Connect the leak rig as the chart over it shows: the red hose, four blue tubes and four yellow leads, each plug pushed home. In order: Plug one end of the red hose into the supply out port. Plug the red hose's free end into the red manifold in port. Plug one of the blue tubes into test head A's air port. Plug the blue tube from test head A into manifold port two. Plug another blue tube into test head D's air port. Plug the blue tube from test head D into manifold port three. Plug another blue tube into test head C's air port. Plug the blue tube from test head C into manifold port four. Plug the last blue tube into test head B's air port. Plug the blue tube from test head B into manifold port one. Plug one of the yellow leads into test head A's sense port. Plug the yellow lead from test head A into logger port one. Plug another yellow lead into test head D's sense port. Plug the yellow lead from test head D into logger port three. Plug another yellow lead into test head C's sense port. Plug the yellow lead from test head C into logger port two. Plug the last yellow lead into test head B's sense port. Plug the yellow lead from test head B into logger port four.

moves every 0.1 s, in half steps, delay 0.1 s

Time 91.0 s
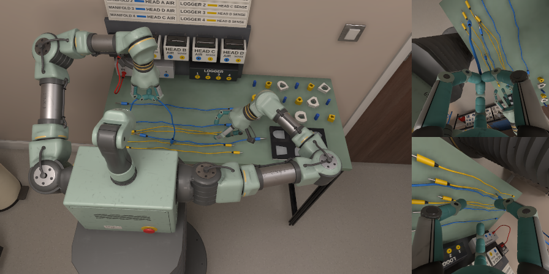C558 R525761422440580501420440503059t500463647i532519647m468519646e598717361 L461716425500600500502500600001t500511633i505496633m493496632e393674430

R436552505502500534500 L544504497
R438548505501502532500 L546504495
R456534503 L532502497
R476516501501502510500
hold
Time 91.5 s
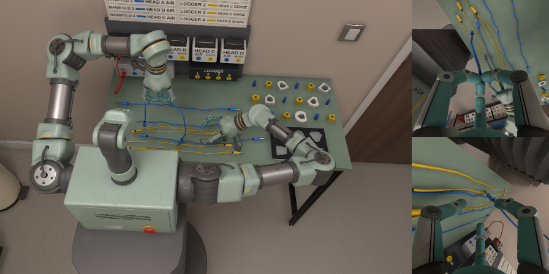C558 R513771423424565502435424504059t500463647i532519647m468519646e597723364 L470717424499600499502501600001t500511633i505496633m493496632e402675431

hold
hold
hold
hold
hold
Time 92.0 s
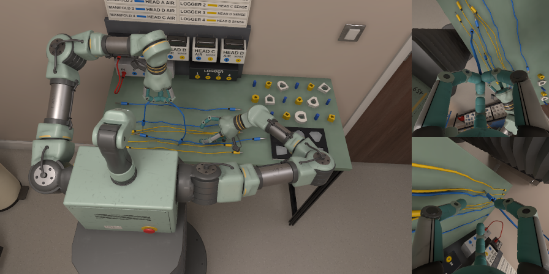C558 R512772423424564502436424503059t500463647i532519647m468519646e597724364 L470717424500600499502501600001t500511633i505496633m493496632e403675431

hold
hold
hold
hold
L498504496
L498510496
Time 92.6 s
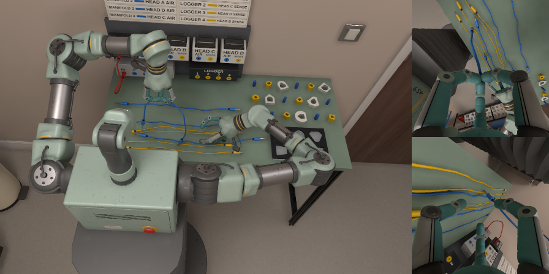C558 R512772423424564502436424504059t500463647i532519647m468519646e597724364 L470717424500600499502501600001t500511633i505496633m493496632e403675431

L498516496
L498518498
L500512498
hold
L498500496
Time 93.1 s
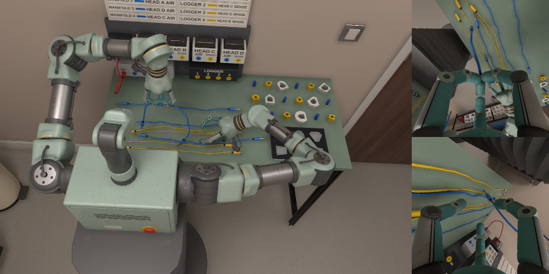C558 R512772423424564502436424504059t500463647i532519647m468519646e597724364 L470721424500600499502501600001t500511633i505496633m493496632e403677432

hold
hold
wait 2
L498504498
L498510498
L498516498
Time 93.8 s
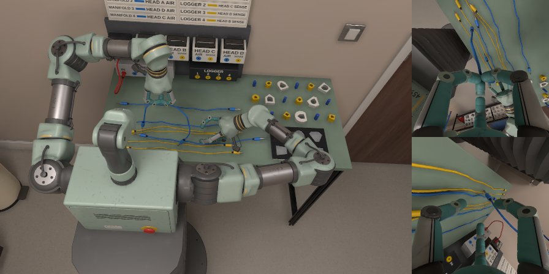C558 R512772423424564502436424503059t500463647i532519647m468519646e597724364 L470721424500600499502501600001t500511633i505496633m493496632e403678432

L498514498
L496510498
hold
hold
hold
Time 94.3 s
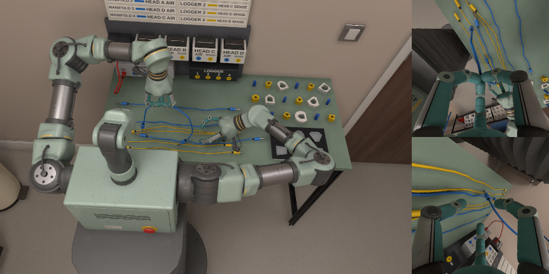C558 R512772423424564502436424504059t500463647i532519647m468519646e597724364 L470724424500600499502501600001t500511633i505496633m493496632e403680433

hold
L490494497
L479490496
L474486497
L471486495
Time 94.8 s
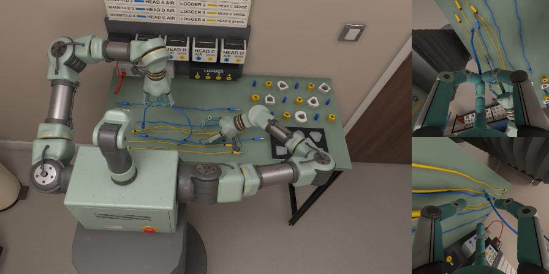C558 R512772423424564502436424504059t500463647i532519647m468519646e597724364 L468723424500600499502501600001t500511633i505496633m493496632e401680433

L471488495
L471488495
hold
hold
L496496496
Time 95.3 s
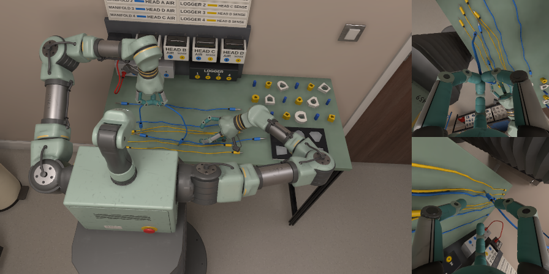C558 R512772423424564502436424503059t500463647i532519647m468519646e597724364 L463721424500600499502501600001t500511633i505496633m493496632e396678432

hold
hold
hold
hold
hold
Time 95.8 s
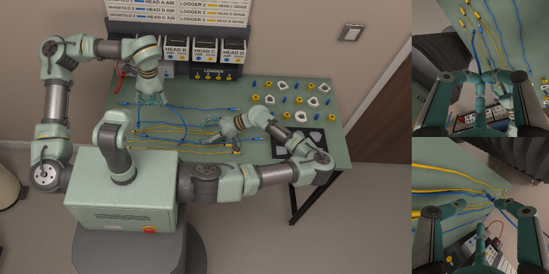C558 R512772423424564502436424504059t500463647i532519647m468519646e597724364 L463721424500600499502501600001t500511633i505496633m493496632e396678432

L498498498
hold
hold
hold
hold
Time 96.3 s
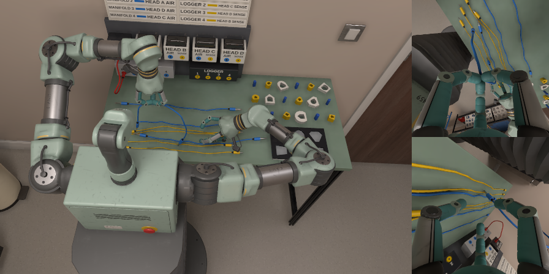C558 R512772423424564502436424503059t500463647i532519647m468519646e597724364 L463721424500600499502501600001t500511633i505496633m493496632e396678432

hold
hold
hold
R459514492504500498500t500505500i496497500m504498500
R422530488508500495500
R398536487510498495500t500505500i496497500m504498500
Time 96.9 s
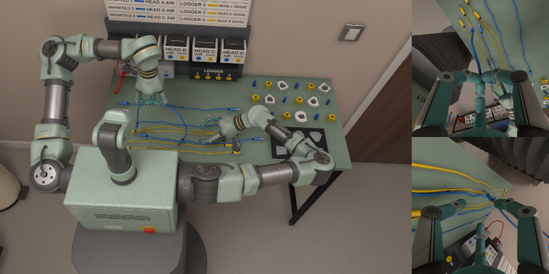C558 R511772423424565502435424503057t500464647i531519647m468518646e597724365 L463721424500600499502501600001t500511633i505496633m493496632e396678432

R400530491508500495500t500505500i496497500m504498500
R411522493i496498500m504498500
R425516494t500503499i496498499m503498499
R449508495502500500500t500508498i490495497m509494497
Rt500501500i499500500m501499500
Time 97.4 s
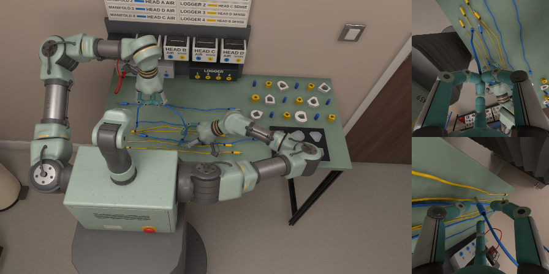C558 R491779422426567505433426500043t500471646i525514646m474515646e591733377 L463721424500600499502501600001t500511633i505496633m493496632e396678432

Rt500498501i502501501
Rt500501501i500499502m500500502
Rt500504501i497498501m503499501
Rt500505500i496498500m504498500
Rt500505500i495497500m504497500
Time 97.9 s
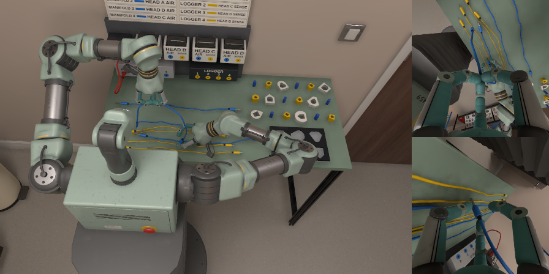C558 R488780421426567505433426499034t500475647i522512647m478513647e590734379 L463721424500600499502501600001t500511633i505496633m493496632e396678432

Rt500506500i495497500m504497500
Rt500505500i495497500m504498500
Rt500505500i495497500m505498500
Rt500506500i495497500m505498500
Rt500505500i495497500m504497500
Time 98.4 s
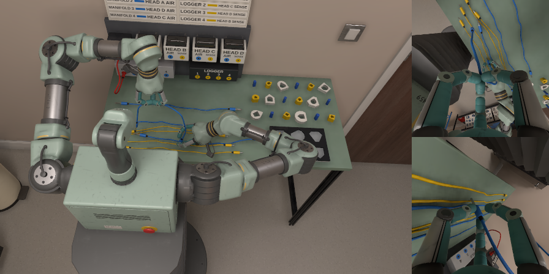C558 R488780421426567505433426499019t500483647i515508647m484510647e590734379 L463721424500600499502501600001t500511633i505496633m493496632e396678432

Rt500501500i495497500m505497500
Ri494497499m500499499
Rt500505498i495497497m505497497
Rt500512495i489494493m512493493
Rt500516492i485492489m518490489
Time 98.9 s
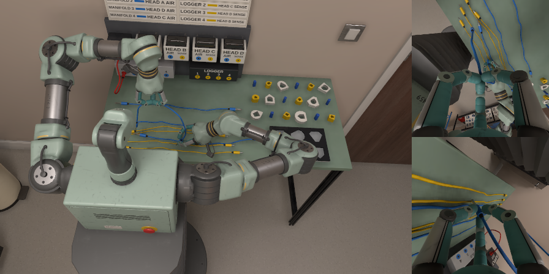C558 R488780421426567505433426499012t500485647i510505648m485508647e590734379 L463721424500600499502501600001t500511633i505496633m493496632e396678432

Rt500511494i488493492m515492492
Ri488494493
R496490500502500498500m515491492 L494498499500500498500
R492456517511500493500i487493492 L474502505499492488500
R486418534525500485500t500511494m516491491 L453506511500484478500
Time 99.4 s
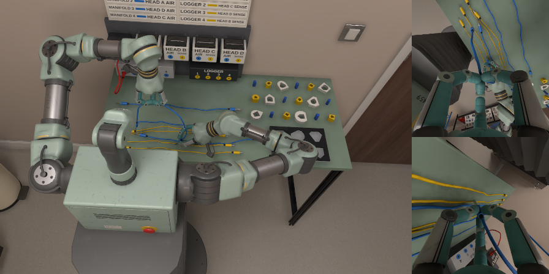C558 R488780422426567505433426499009t500489646i509505646m487508646e590734380 L463721424500600499502501600001t500511633i505496633m493496632e396678432

R475394549534502480500 L435508517499478470500
R468390554538502478500t500512494i486493492m516490491 L427508518497476468500e392572502
R460396557538502478500i486493491m517490490 L426508518495476468500e389578494
R454404557538502478500i485493491 L424506518493476469500e388580484
R446414556540502478500 L420506519493476469500
